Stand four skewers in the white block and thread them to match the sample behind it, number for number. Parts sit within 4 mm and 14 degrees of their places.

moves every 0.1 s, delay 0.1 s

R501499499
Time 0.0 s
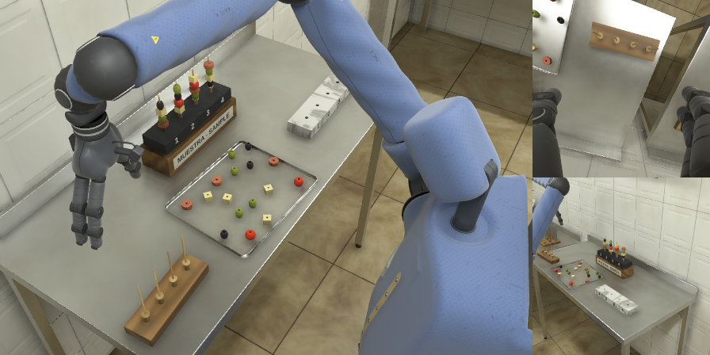C545 R432694430500600500471500404152t500408677i515590678m485590678e517612501

B498502495
B493507481
B488514464
B483521449
B480525439
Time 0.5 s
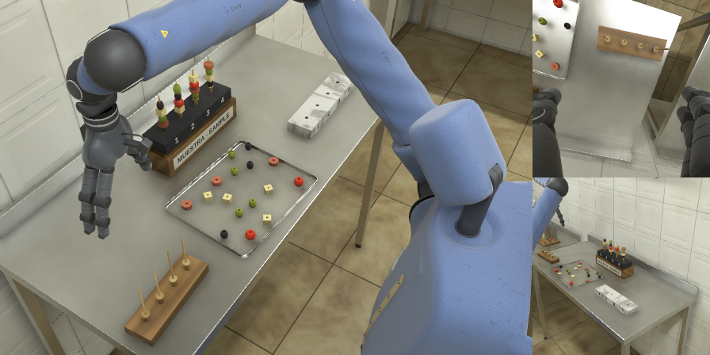C545 R437694437500600500464500407152t500408677i515590678m485590678e524612501

B478526435
B479525438
B482521448
R499500499 B487515463
B494507481
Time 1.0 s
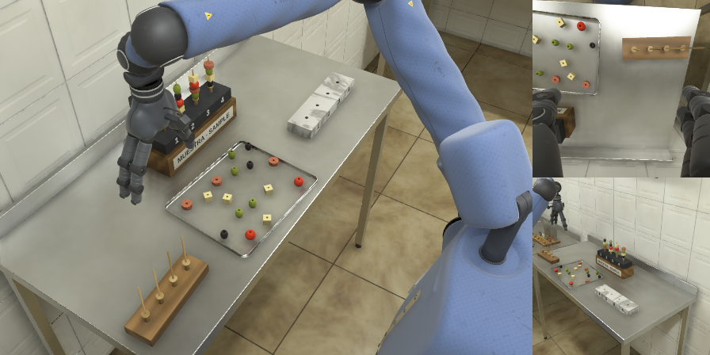C545 R452694456500600500445500416152t500408677i515590678m485590678e552612501

hold
hold
hold
hold
hold
